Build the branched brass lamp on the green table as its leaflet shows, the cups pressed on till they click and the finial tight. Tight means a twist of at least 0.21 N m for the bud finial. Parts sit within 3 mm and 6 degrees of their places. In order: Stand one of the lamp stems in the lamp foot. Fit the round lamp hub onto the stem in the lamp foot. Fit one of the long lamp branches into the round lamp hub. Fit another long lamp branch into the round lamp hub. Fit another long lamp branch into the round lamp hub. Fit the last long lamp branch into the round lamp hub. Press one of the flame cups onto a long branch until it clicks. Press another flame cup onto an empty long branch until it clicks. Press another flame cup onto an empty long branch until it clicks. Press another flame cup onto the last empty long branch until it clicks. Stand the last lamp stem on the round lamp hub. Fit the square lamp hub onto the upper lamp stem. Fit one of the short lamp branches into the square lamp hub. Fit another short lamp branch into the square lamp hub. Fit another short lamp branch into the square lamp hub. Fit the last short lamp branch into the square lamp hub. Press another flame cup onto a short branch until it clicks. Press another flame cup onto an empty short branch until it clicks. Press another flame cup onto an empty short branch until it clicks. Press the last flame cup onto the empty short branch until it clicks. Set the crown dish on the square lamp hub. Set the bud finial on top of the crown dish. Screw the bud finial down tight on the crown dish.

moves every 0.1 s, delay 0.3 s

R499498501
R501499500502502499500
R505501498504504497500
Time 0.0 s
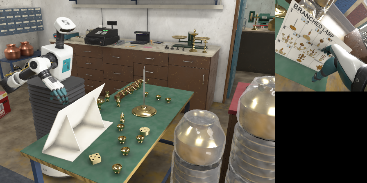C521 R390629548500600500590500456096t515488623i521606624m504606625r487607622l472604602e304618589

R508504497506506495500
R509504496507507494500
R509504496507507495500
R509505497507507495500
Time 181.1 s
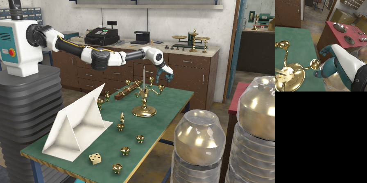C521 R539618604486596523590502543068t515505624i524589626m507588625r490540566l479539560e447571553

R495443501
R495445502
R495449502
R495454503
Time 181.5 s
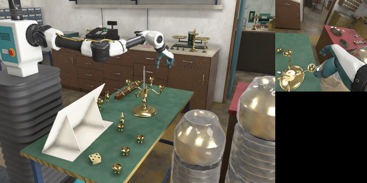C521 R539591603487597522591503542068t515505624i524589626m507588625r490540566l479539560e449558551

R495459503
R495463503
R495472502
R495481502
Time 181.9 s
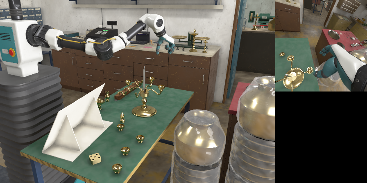C521 R539572604487596523591503542068t515505624i524589626m507588625r490540566l479539560e451559560

R495490502500500500500
hold
hold
hold
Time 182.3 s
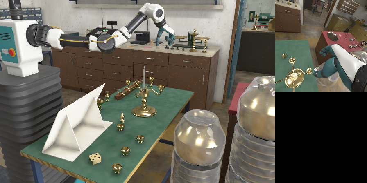C521 R538561604486596523590503543068t515505624i524589626m507588625r490540566l479539560e454555573

hold
hold
R497501501
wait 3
B498502500
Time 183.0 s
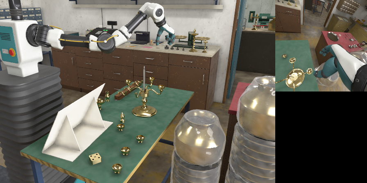C521 R539561604486596523590503543068t515505624i524589626m507588625r490540566l479539560e454554574

B490508500
B478516499
B467524499
B460531498
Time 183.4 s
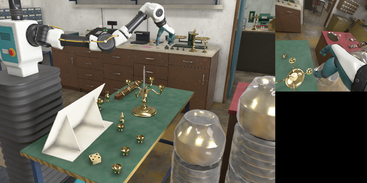C521 R539561604486596523590503543068t515505624i524589626m507588625r490540566l479539560e453554574

R486497502 B457535497
B457536496
B460535495
B464529498
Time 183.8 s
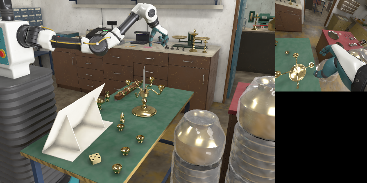C521 R524560596486596523590503543068t515505624i524589626m507588625r490540566l479539560e439555565

R490500486 B472521499
B482512500
R497507500 B493503501
B494498501
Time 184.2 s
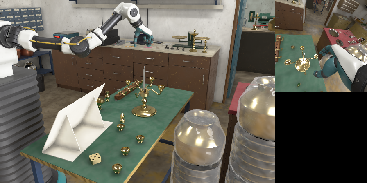C521 R503560588486597522590503542068t515505624i524589626m507588625r490540566l479539560e417555552

B487496500
R489499493 B477496500
B469495499
R484497488501501499500 B461494499
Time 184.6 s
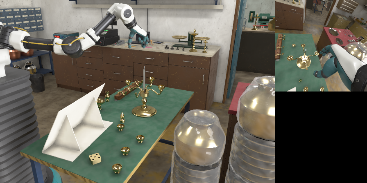C521 R499562584486596522591504542068t515505624i524589626m507588625r490540566l479539560e412555549

R488502493 B454494499
R492505496 B448493499
B444492498
B441491498
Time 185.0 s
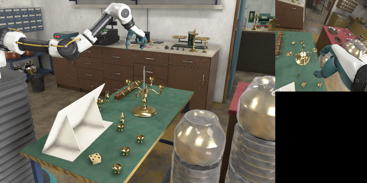C521 R494560570486597521591504542068t515505624i524589626m507588625r490540566l479539560e408555534

B439491498
B438490498
B439491498
B441491499
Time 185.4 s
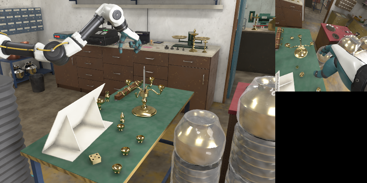C521 R485561543486596522591504542068t515505624i524589626m507588625r490540566l479539560e397555505

B443491499
B448492499
B454494498
B459494499
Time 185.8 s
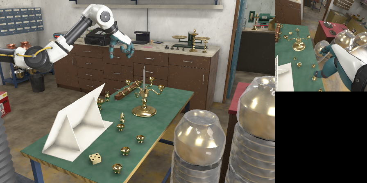C521 R476561517486596522591504541068t515505624i524589626m507588625r490540566l479539560e388555480

R491502498 B467495499
B475496499
B483498499
B492499500
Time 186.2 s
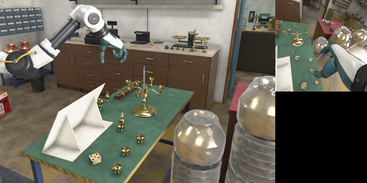C521 R470561500486596522591504541068t515505624i524589626m507588625r490540566l479539560e383555466

R492501498 B496497500
B494492500
B489486499
B484480498
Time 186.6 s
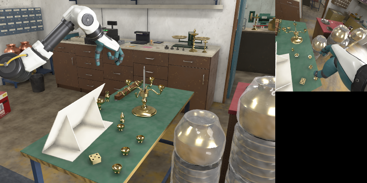C521 R467561492486596522591504541068t515505624i524589626m507588625r490540566l479539560e380555459

B481477498
B480477497
R495503510 B482479498
B486482499
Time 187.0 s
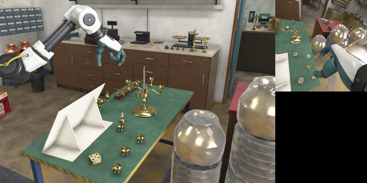C521 R470561485486597522591504541068t515505624i524589626m507588625r490540566l479539560e384555452

R498503514 B492488500
hold
R496500502
hold
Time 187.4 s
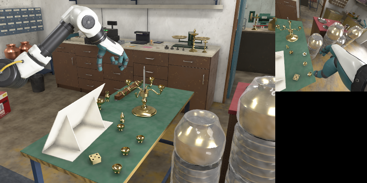C521 R474561470487596523592503539068t515505624i524589626m507588625r490540566l479539560e389555444

R495499499
R497501498
hold
hold
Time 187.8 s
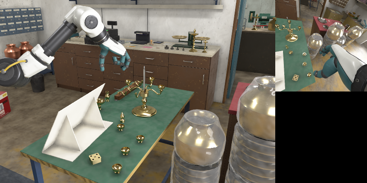C521 R474561472487596523592503540068t515505624i524589626m507588625r490540566l479539560e389555444

hold
hold
hold
hold
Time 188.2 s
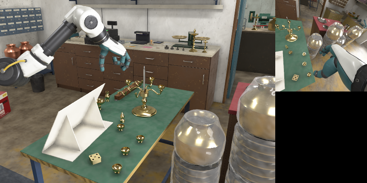C521 R475561471487596523592503540068t515505624i524589626m507588625r490540566l479539560e389555444

R496503501
R496508502e501501498
R496514502e501508499
R496521502e502515498
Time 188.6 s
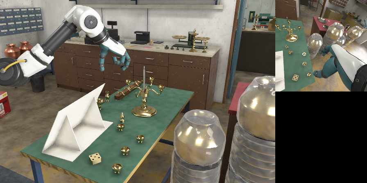C521 R475561471487596523592503540068t515505624i524589626m507588625r490540566l479539560e389555444

R496525502e501519494
R496528501e501521491
R496525501e501519494
R496522501e502518497
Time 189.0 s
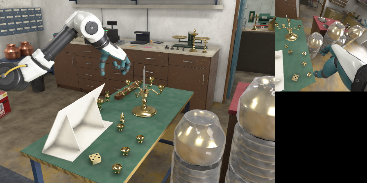C521 R475568471487596523592503540068t515505624i524589626m507588625r490540566l479539560e389563443

R496522502e502518497
R496523502499500500500e502518497
R496521501e502517496
R496520501e502516496
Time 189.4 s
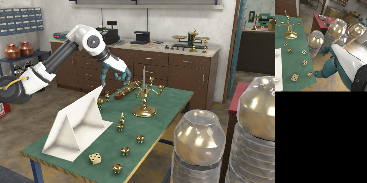C521 R475579471487596523592503540068t515505624i524589626m507588625r490540566l479539560e389573441

R496520501e502517496
R496521501e501517494
R497519501e501516494
R497519501e501515494
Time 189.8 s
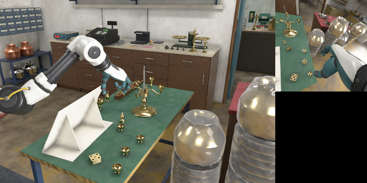C521 R475587471487597522592504540068t515505624i524589626m507588625r490540566l479539560e390580440

R496516500e501514495
R496511500501500500500e503514501
R496504500e502508503
hold
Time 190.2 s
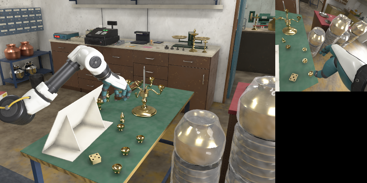C521 R475596471487597522592504540068t515505624i524589626m507588625r490540566l479539560e390590436

hold
hold
hold
R499512503499506502500
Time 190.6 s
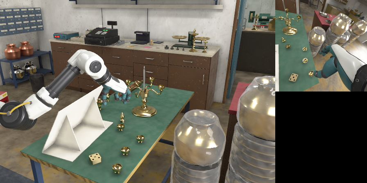C521 R475597471487596523592503540068t515505624i524589626m507588625r490540566l479539560e391592437

R501522504497512503500
R503533504496518504500
R504540503495522504500
R505546502495525503500
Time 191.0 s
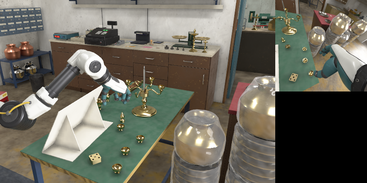C521 R475599471486596523593504537068t515505624i524589626m507588625r490540566l479539560e390592436

R504548501496525501500
R502549499497524499500
R500550497497524498500
R497551496498523497500
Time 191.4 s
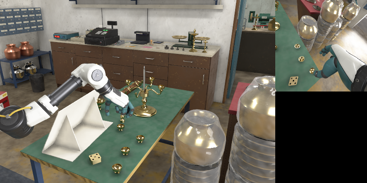C521 R478615472488597521599511506068t515505624i524589626m507588625r490540566l479539560e389598434

R494553495499522496500
R491553493500520495500
R489552491501518494500
R486550489501516494500
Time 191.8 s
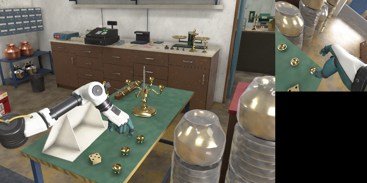C521 R479639470499598520594508467068t515505624i524589626m507588625r490540566l479539560e385605427

R484545490502513495500
R488534494502509496500
R493522497501505498500
R496510500
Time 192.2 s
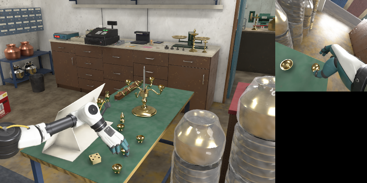C521 R475660466512597519583501444068t515505624i524589626m507588625r490540566l479539560e381610421

R498503501
hold
hold
R499508501
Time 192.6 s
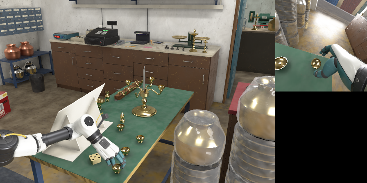C521 R473668464516597520579499439068t515505624i524589626m507588625r490540566l479539560e379615421

R500516502501500500500
R501519504
R501515505500500500500
R499509504
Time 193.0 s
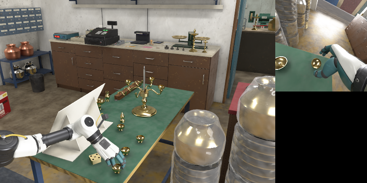C521 R473670464516597520579499439068t515505624i524589626m507588625r490540566l479539560e378617422

hold
hold
hold
hold
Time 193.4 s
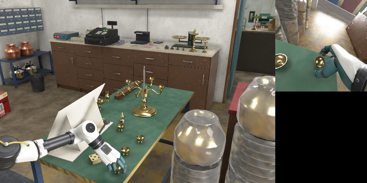C521 R474676466516596521580500439068t515505624i524589626m507588625r490540566l479539560e376625427

Rt500506500i500496500m500495500
hold
Ri500496500m500495500
Rt500505500i500496500m500495500
Rt499504500i500496500m500495500
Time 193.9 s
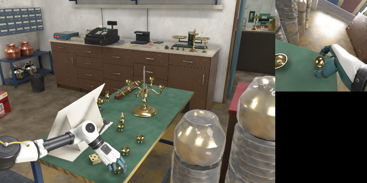C521 R474676465516596521579500439067t515506624i524588626m507587625r490540566l479539560e376625427

Rt499504500i500496500m500495500
Rt500504500i500495500m500495500
Rt500504500i500495500m500495500
Rt500504500i500495500m500495500
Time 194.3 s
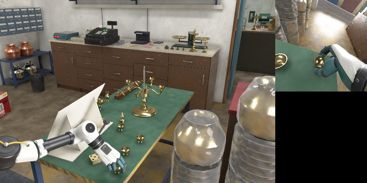C521 R474676465516596521579500439054t515513624i524582626m506581625r490540566l479539560e376625427

Rt500504500i500494500m500495500
Rt500504500i500494500m500498500
Rt500499500i500494500m500500499
Rt500504499i500498499m500498499
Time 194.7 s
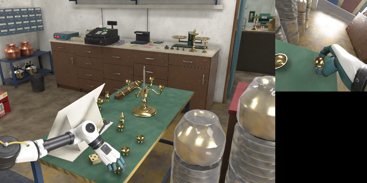C521 R474676465516596521579500439043t515517624i524576626m506574625r490540566l479539560e376625427

Rt501512498i499495498m500494498r500501498l500501498
Rt502520496i499493498m500491498r500500497l501500497
Rt502521496i499491499m499490498
Ri499490499r500500497l501500497
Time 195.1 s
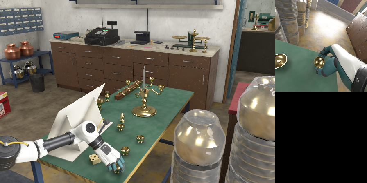C521 R474676465516596521579500439042t515516624i524572626m506573625r490540566l479539560e376625427

Ri499489498r500500497
R498495501m500490497l500500498
R498487501r499500497l500500498
R501478502
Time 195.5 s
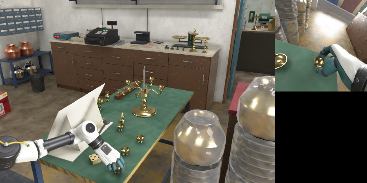C521 R474676465516596521579500439038t515520624i524573626m506572625r491540563l480539557e376625427

R504470503500498500500t501520496r500500497l500501498
R509463506500497501500
R516455509500496500500
R520449513500495500500r500501498l500501499
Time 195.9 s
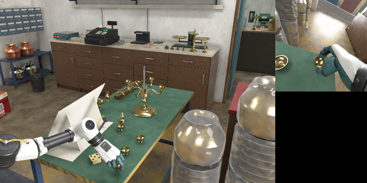C521 R474671465516596521579500439038t515519624i524572626m506572625r490540560l479539554e378621425

R518448514500495500500
R511447514500495500500
R502443513500495500500r499502499l500501499
R492440510500495499500
